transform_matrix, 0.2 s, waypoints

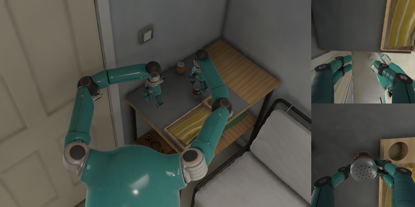R 654 -274 81, 0 0 -100, -74 -68 0, 47, tips 0 -32 145, 12 33 146, -12 31 146. L 477 -48 159, 0 0 -100, -74 -68 0, 49, tips 0 34 146, 12 -33 146, -12 -33 146. Base. Camera -665 -126 1604, 62 4 -79, 6 -100 1
right matrix: 0.677 -0.736 0.000 0.654 -0.736 -0.677 0.000 -0.274 0.001 0.000 -1.000 0.081; gripper: 0.047; thumb: 0.000 -0.032 0.145; index: 0.012 0.033 0.146; middle: -0.012 0.031 0.146
left matrix: 0.676 -0.737 -0.003 0.477 -0.737 -0.676 0.004 -0.048 -0.005 0.000 -1.000 0.159; gripper: 0.049; thumb: 0.000 0.034 0.146; index: 0.012 -0.033 0.146; middle: -0.012 -0.033 0.146
base: 0.000 0.000 0.000

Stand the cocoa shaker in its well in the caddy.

right matrix: 0.677 -0.736 0.000 0.653 -0.736 -0.677 -0.001 -0.275 0.001 0.000 -1.000 0.098; gripper: 0.032; thumb: 0.000 -0.021 0.142; index: 0.012 0.023 0.145; middle: -0.012 0.022 0.145
left gripper: 0.050; index: 0.012 -0.033 0.147
